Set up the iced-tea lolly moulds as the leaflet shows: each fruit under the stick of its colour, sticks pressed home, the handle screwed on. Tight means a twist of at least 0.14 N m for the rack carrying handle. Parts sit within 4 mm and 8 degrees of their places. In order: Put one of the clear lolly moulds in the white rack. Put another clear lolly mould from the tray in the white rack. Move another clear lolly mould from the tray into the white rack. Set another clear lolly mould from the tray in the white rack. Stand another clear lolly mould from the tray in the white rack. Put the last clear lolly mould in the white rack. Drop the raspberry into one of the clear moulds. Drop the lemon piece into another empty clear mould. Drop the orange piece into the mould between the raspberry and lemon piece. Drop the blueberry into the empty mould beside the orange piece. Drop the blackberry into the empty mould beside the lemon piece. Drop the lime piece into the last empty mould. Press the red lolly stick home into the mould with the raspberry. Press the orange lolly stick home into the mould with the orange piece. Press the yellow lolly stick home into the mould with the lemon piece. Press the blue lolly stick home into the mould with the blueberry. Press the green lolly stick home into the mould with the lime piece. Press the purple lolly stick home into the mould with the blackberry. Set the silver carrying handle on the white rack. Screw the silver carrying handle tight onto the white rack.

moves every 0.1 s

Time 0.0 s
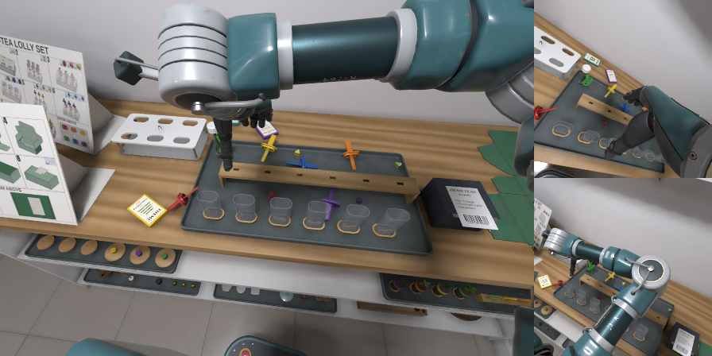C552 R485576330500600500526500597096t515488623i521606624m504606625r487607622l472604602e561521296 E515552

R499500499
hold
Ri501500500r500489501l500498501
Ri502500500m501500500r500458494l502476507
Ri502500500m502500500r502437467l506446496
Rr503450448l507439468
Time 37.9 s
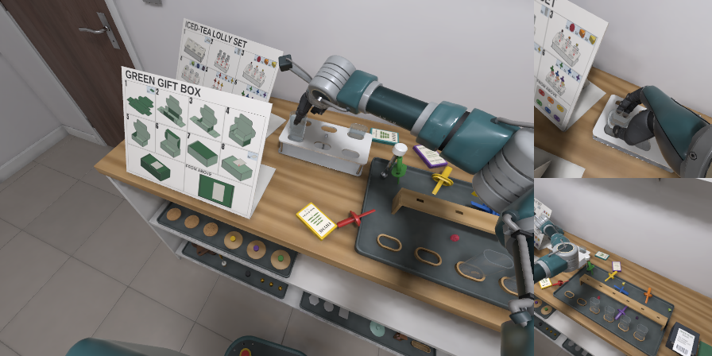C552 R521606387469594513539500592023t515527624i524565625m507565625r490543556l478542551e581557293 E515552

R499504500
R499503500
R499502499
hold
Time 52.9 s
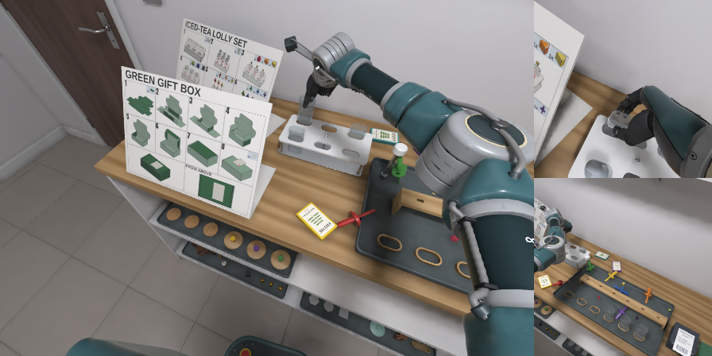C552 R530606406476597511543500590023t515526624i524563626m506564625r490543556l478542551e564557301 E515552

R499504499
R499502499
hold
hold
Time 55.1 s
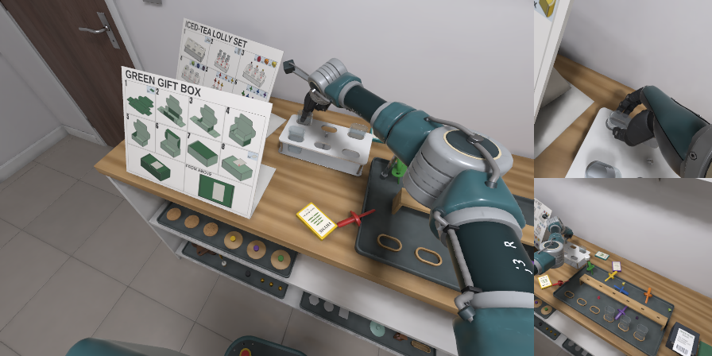C552 R530618406476597511543501590026t514524625i524564626m506565625r490543556l478542551e563564301 E515552

Rt500499500i500503500m500503500
Rt500498500i500503500m500503500
Rt500492500i500510500m500508500r500498504l500498502
R499500498t501489500i500514500m500513500r500499503l501498503
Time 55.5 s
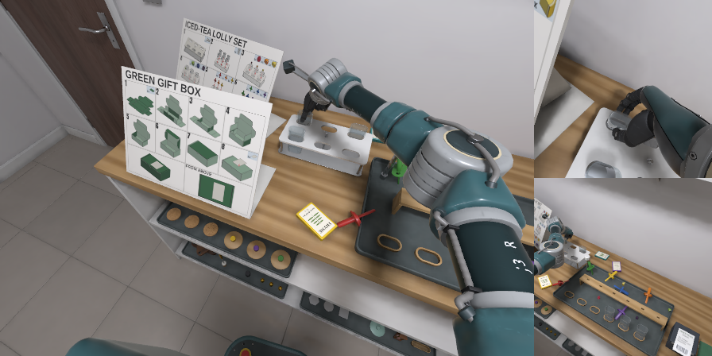C552 R530618406476597511543500590034t514521625i524569626m506569625r490543557l478541552e563564301 E515552

Rt501492500r500498507l501498506
Rr500500504
Rr500500504
Rr500500502l500500502
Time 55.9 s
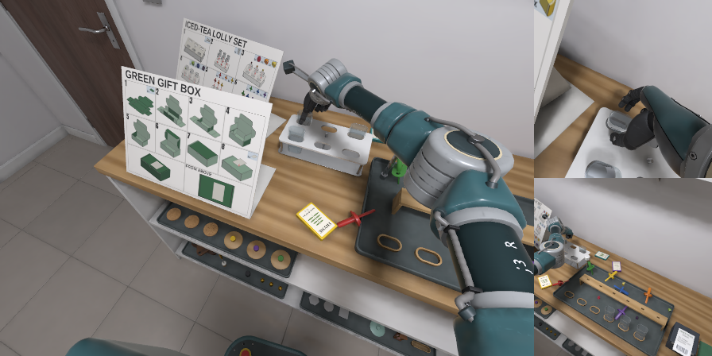C552 R530619406476597511543500590053t515513625i524580626m506580625r490541563l479539557e563564301 E515552

Rt500501500r500500502l500500502
Rt500501500
Rr500499501
R499499499r500499501
hold
R499494499t500498500i500501500m500502500
R498484498
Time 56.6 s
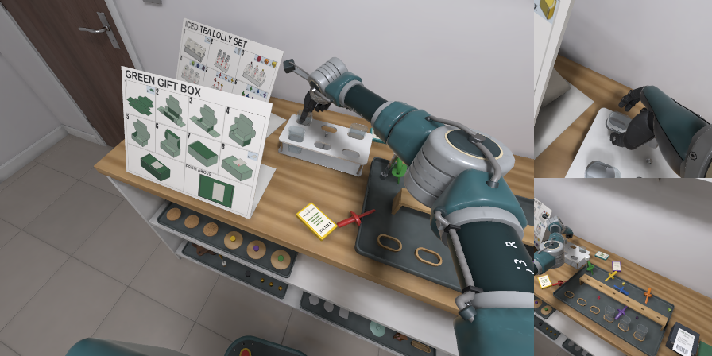C552 R530617406477597511543501590053t515513625i524581626m506581625r490540566l479539559e563563301 E515552

R499473496m500501500
R501466492
R506470484
R511480472
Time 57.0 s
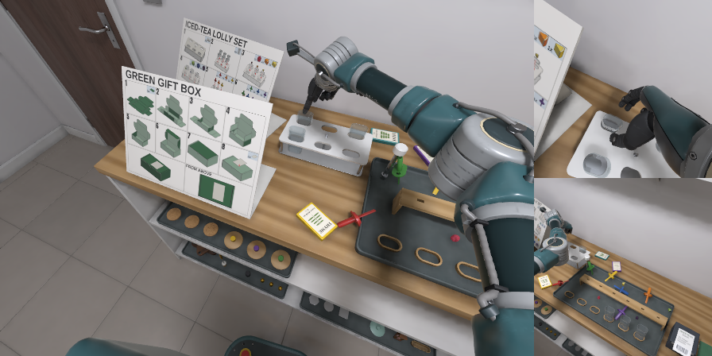C552 R532605402477597511543500590055t515512625i524581626m506582625r490540566l479539559e569557299 E515552

R516491463
R517494459
R517496457
R518497457
